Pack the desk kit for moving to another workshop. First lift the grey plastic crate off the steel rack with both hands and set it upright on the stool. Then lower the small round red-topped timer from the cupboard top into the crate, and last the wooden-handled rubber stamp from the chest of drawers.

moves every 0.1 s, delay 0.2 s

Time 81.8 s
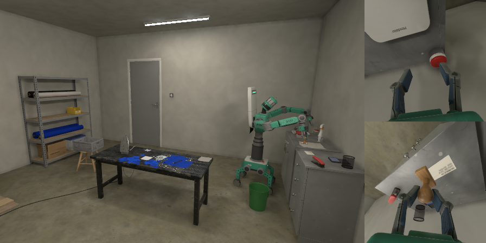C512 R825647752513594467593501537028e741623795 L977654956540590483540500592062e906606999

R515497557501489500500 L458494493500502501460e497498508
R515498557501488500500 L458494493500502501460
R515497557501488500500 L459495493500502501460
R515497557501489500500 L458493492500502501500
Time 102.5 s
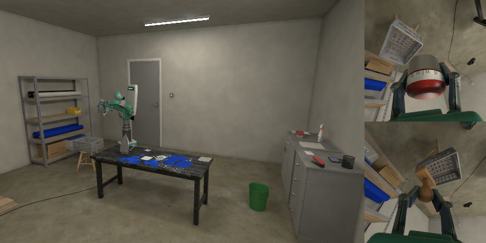C512 R120643999471594481557501418026e108611999 L180643999465590476558501418060e268590999

B540470521
B540471520
B533477516
B520487510
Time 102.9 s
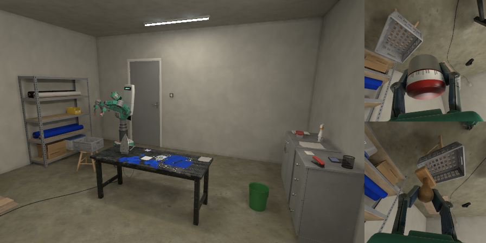C512 R100644999473594479562500421026e083611999 L165643999467591474562500422060e255590999

hold
hold
hold
hold
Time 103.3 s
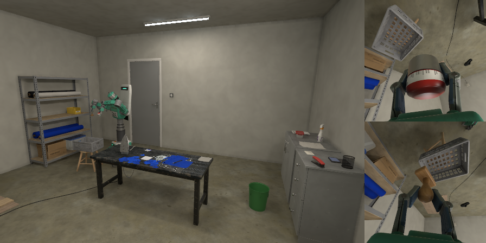C512 R094644999474594478563500422026e076611999 L161643999467591473564500423060e253590999

hold
hold
hold
hold
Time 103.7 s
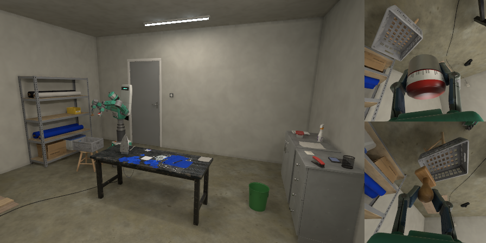C512 R095644999473594479563501422026e076611999 L162643999467591473564501423060e253590999

hold
hold
R498504500 L496507503
R494510499500499500500 L489518505
R490518498500498500500 L482530507
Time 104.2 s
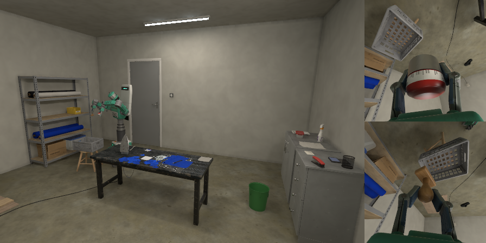C512 R095644999473594479563500422026e076611999 L162643999467591473564501423060e253590999

R488522497499498500500 L478537508
R487525496500497500500 L475541509
R485525496500497500500 L473543510
R485526496500498500500 L473544510e459520502
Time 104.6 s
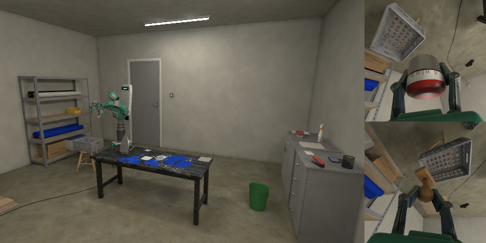C512 R091651999474594478565500424026e075615999 L155655999467591473564500423060e243592999

R485526497499498500500 L473545510e459524503
R486526496499497501500 L473545510e460526504
R486526496500497501500 L473545510
R486526496500497500500 L474545510
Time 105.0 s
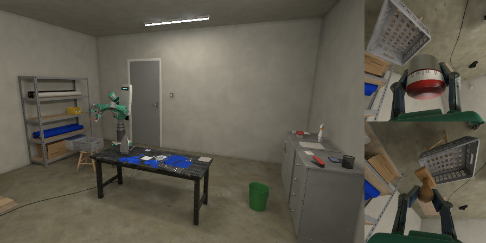C512 R084664999475594477568500426026e074623999 L141677999468591473564500423060e221602999

R486526496e498518502 L474544510500501501500
R486526496499498500500 L473545510
R486526496500497500500 L473544509
R486526496500497500500 L474545509
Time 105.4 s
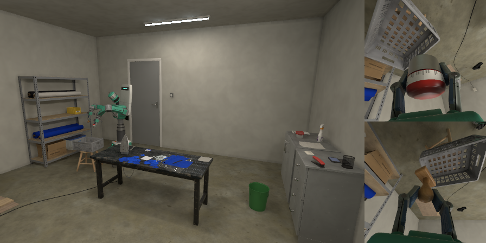C512 R078675999476594476570500429026e074627999 L131694999467591473564500423060e209610999

R486525495500498501500 L474544509e472536516
R487524496500498501500 L475545509e473540518
R488522496499498500500 L477546508e476539519
R490519497499498500500e500506499 L480548507e479540520
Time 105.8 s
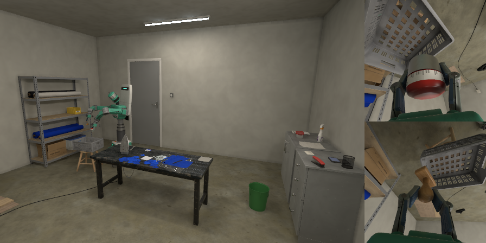C512 R071687999477594476573500431026e073633999 L119714999467591473563500423060e196623999

R491516497500498501500e500510497 L483549506e481542521
R493511497 L487550504e486542520
R496508498500499500500 L490551503
R498504499 L495552502
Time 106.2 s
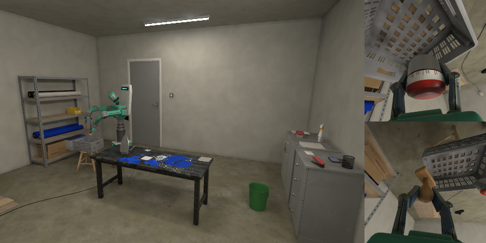C512 R066696999477594474575500434026e073637999 L110735999467591473563500423060e187640999

R500502500 L498553501
L500553500
L501552499
L502549499
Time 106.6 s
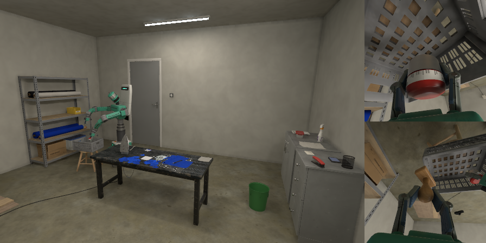C512 R065699999478594474575500434026e073638999 L107758999467591473563500423060e183657999

L501543500
L501534500
L502523499
L502510499
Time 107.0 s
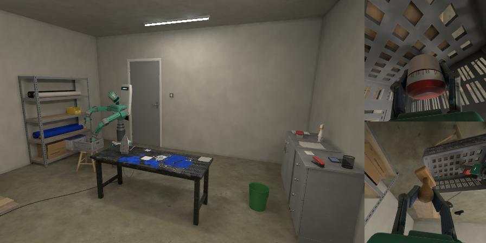C512 R065699999478594474575500434026e073638999 L106780999467591474563500423060e183673999

hold
hold
hold
hold
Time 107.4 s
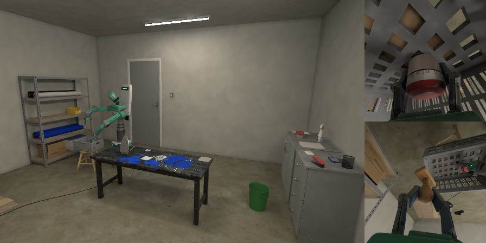C512 R065699999478594474575500434026e073638999 L107787999467590473563500423060e184679999

L501497499
R502497499
hold
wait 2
L501499500
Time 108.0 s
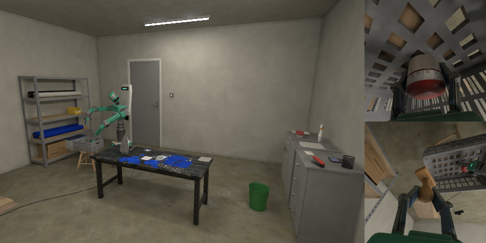C512 R065699999478594474575500434026e073638999 L107787999467590473563500423060e184678999

L501501500
L501503500
L501503500
L502504501
L502504500
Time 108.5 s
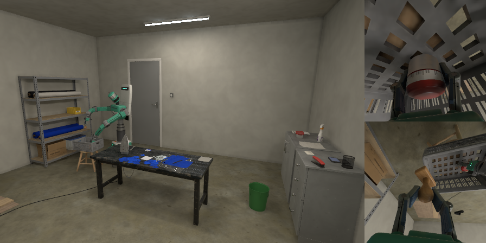C512 R065699999478594474575500434026e073638999 L106788999467591473563500423060e184680999

L501503500
L501497500
hold
hold
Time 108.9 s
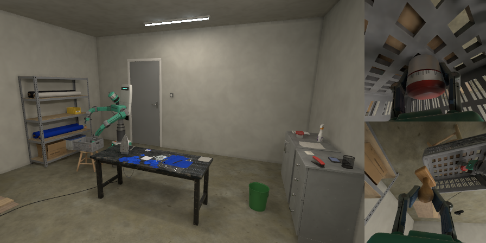C512 R065699999478594474575500434026e073638999 L106789999467591473563500423060e184681999

hold
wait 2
L501498500500500500525
hold
hold
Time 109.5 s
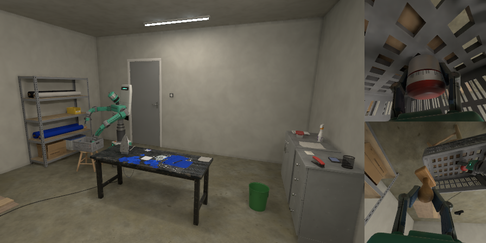C512 R065699999478594474575500434026e073638999 L107789999467591473563500423060e184681999

hold
hold
hold
hold
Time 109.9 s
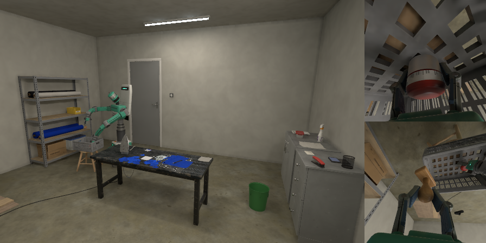C512 R065699999478594474575500434026e073638999 L106789999467591473563500423071e184681999

hold
L501494500
L502484500
L501472500
L501461500
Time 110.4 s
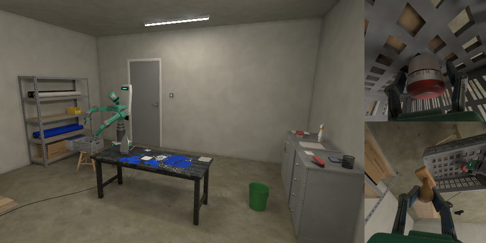C512 R065699999478594474575500434026e073638999 L106789999467591473563500423085e184680999

L501452500
L502446500500500499500
R502499499 L503445500e499461478
R503501496500502500500 L505444498500501499500e503461477
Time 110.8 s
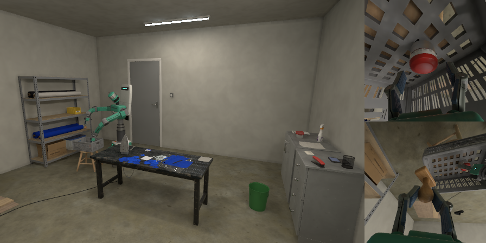C512 R065699999478594474575500434026e073638999 L107771999467590473563500422085e182663999

R504505490500504500500 L509446495501502499500e507461476
R506510483500506501500 L515448491501502498500e513460474
R507514477500509501500 L522451488501503498500
R510519471500511500500 L528455485501504498500
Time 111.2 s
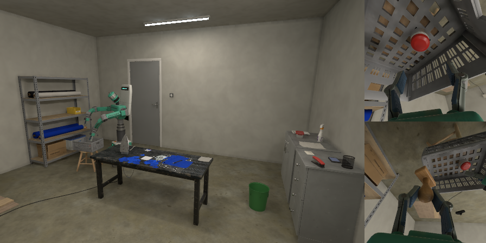C512 R065700999477594475574500432026e073639999 L108751999467591474562500422085e184650999

R511522467500513500500 L532459482501504498500
R512524464500514501500 L534461481502504497500
R512525463499515501500e510520453 L535461481502505497500
R512526464499515501500e513522455 L535461481502505497500
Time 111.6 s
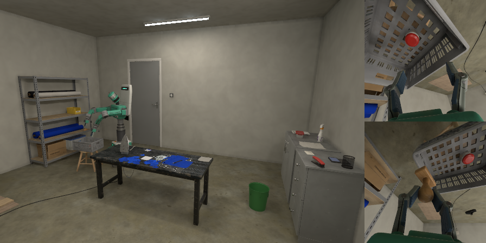C512 R069709999474594479562500422026e074643999 L119733999467592477558500419085e193633999

R512529465499514500500e517524454 L534463481501505497500
R511534467500512501500 L531466483501504498500
R509541473500511501500 L527471486501503498500e533481486
R506547482499508501500 L519480490501503498500e523490491
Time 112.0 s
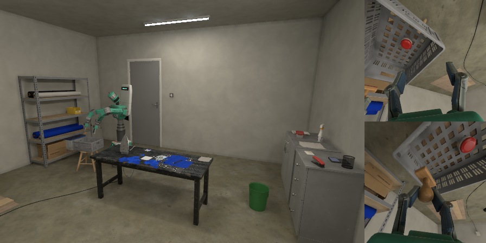C512 R073721999470594485544500410026e079651999 L133717999469593481552500415085e209619999

R504551489499504500500 L512487494
R501552496499502500500
R500552500 L502497500
R500553502e520532491
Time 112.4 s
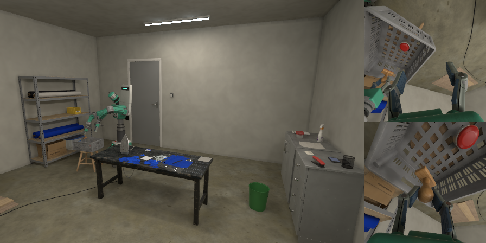C512 R076740999468594489533501406026e088662999 L142708999470594484548500412085e220613999

R500552502e523532490
R500549502e525529488
R500540502e525524488
R500530502
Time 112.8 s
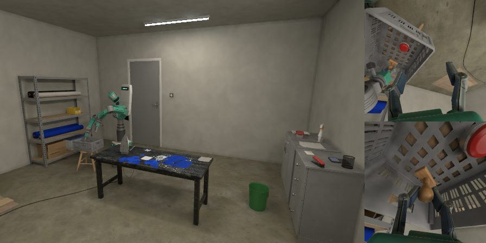C512 R076763999468594490532500405026e096674999 L142708999470594484549500413085e220612999

R500518502
R500507502
hold
hold
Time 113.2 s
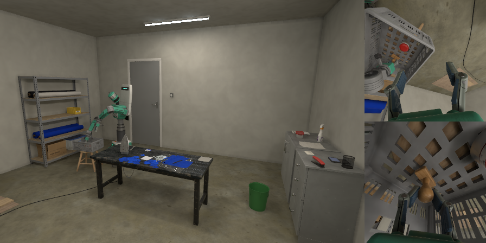C512 R076778999467594489532500405026e105682999 L142708999470594484549500413085e220612999

R500499501
hold
L500499502
hold
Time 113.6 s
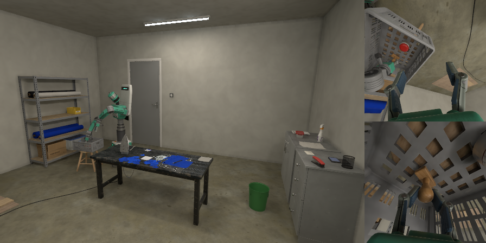C512 R076778999467594489532500405026e105682999 L142708999470594484548500413085e220612999

hold
L500498501
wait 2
R500500501
R500502501
R501504501
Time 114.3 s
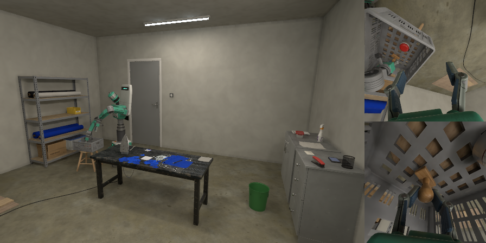C512 R076778999467594489532500405026e105682999 L142708999470594484548500413085e220612999

R501504501
R500498502
hold
hold
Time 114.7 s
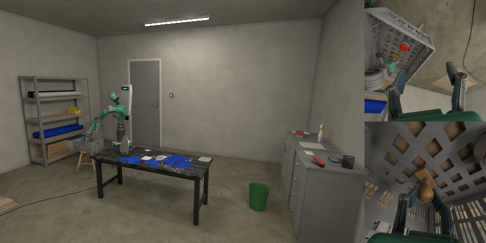C512 R076779999467594489532500405026e106683999 L142707999470594484548500413085e220612999

hold
R501498501
hold
R501498501500500500529
hold
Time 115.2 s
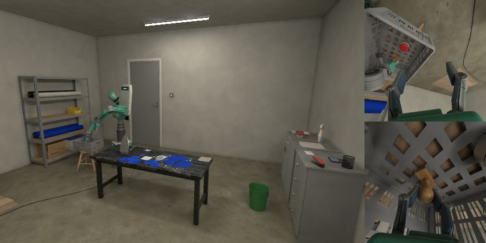C512 R076779999467594489532500405026e106683999 L142708999470594484548500413085e220612999

hold
hold
hold
hold
R500496502
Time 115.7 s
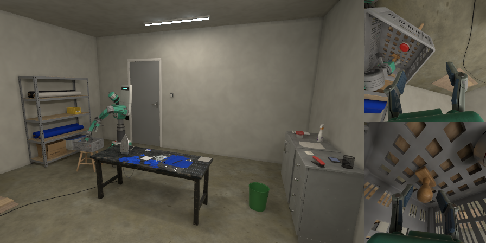C512 R076779999467594489532500405055e106683999 L142708999470594484548500413085e220612999

R500487502
R500474502
R501460501
R501450502500499500500
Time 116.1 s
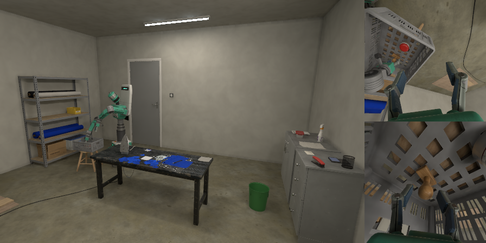C512 R076774999467594489532500405055e102680999 L142708999470594484548500413085e220612999

R500444505500498500500e473473517
R498442509500497499500e474472520
R496444515500495499500e474471525
R493445521500492499500e474470530
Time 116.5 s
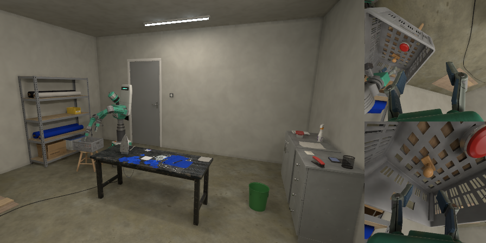C512 R076755999467594488534500406055e093671999 L142708999470594484548500413085e220612999

R492449529501489500500e475471537
R490451533501488500500e478471541
R490454535500487499500e481472544
R489454536500486499500e484472547
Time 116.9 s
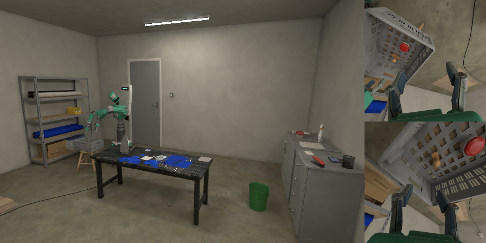C512 R073734999469594484546500411055e081659999 L142708999470594484548500413085e220612999

R489455537501485500500e488474546
R489455537501486500500e492476545
R490457535501487499500e496479542
R491461531501488499500
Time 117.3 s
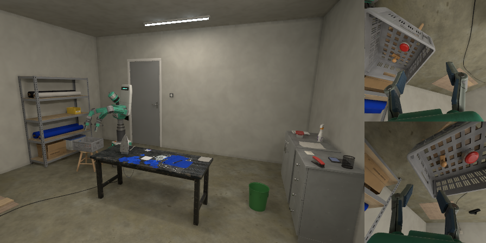C512 R068712999473594477565500424055e074644999 L142708999470594484548500413085e220612999

R493469524500490500500
R495479517500493500500
R498488509
hold
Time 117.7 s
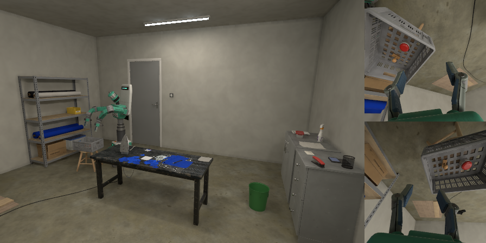C512 R065701999477594474575500433055e073638999 L142708999470594483548500413085e220612999

hold
hold
hold
hold
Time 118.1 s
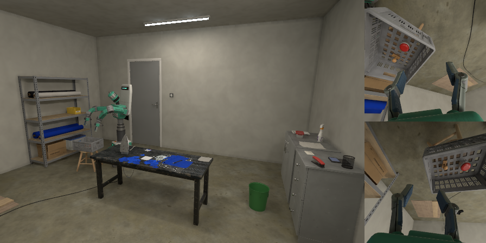C512 R064699999478594474576500434055e073637999 L142708999470594484548500413085e220612999

hold
hold
hold
hold
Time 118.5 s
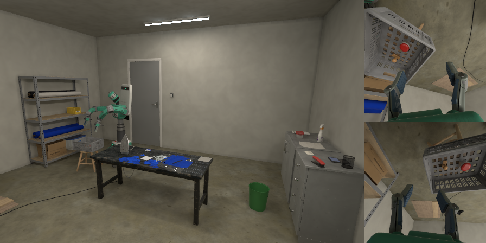C512 R064699999478594474575500434055e073637999 L142708999470594484548500413085e220612999

hold
hold
hold
hold
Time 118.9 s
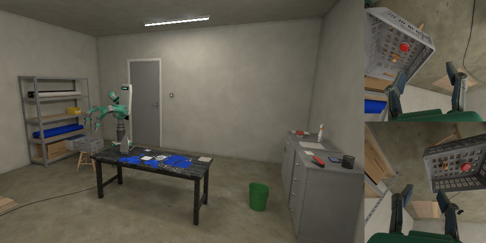C512 R064699999478594474575500434055e073637999 L142708999470594484548500413085e220612999

done
